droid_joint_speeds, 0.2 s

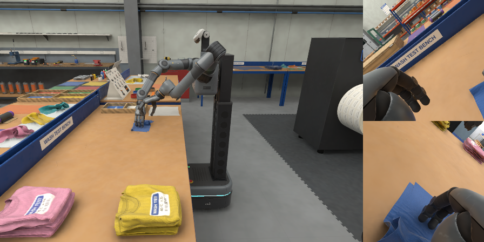R joints 98 7 -126 60 -1 23 107, 521 220 17, 0 -1 -100, 9 100 -1, 49, tips 17 18 123, 27 84 125, 6 83 124, -16 82 121. L joints 24 130 -64 135 0 -17 117, 460 397 156, 18 2 -98, -98 -10 -18, 41, tips 16 -18 123, 26 -76 125, 6 -76 124, -15 -76 121. Torso joints 649. Base. Camera 300 1761 606, -4 -94 -35, -100 4 1

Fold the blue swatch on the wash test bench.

[0.00, -0.01, 0.00, -0.01, 0.00, 0.00, 0.00, 0.34, -0.001, -0.038, -0.001, 0.000, 0.016, -0.005, 0.000, 0.016, 0.000, -0.004, 0.021, 0.000, 0.00, 0.00, -0.01, -0.01, 0.00, 0.00, 0.00, 0.57, 0.000, 0.000, 0.000, 0.000, 0.000, 0.000, 0.000, 0.000, 0.000, 0.000, 0.000, 0.000, 0.000, 0.000, 0.000, 0.00]
